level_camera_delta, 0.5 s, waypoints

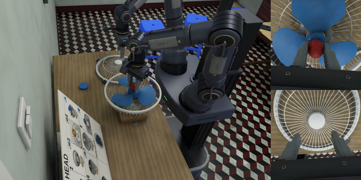R -17 746 1061, 0 100 -1, -27 0 96, 59. L 52 698 741, 0 100 0, -77 0 63, 29. Base. Camera 1678, 6 70 71, 100 -9 0

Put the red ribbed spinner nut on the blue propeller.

R500500500 L499507499500500500482 B500500500
